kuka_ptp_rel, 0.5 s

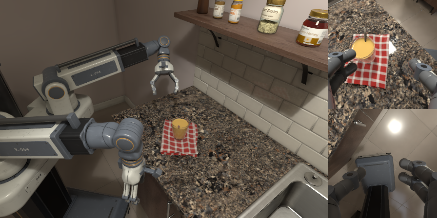R joints -2 102 43 0 -101 96, 510 -153 145, 3 1 -100, -7 -100 -1, 50, tips 0 -34 146, 12 33 147, -12 32 146. L joints 37 101 110 46 -113 -17, 510 319 217, 19 -69 -70, -98 -16 -11, 80, tips 0 50 146, 12 -47 146, -12 -47 146. Torso joints 692. Camera 646 -485 744, -14 78 -61, 98 19 2

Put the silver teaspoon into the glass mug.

R: GRIP(50.0)
L: PTP_REL {A1 3.66, A2 3.07, A3 -40.9, A4 -6.00, A5 0.38, A6 -4.20}
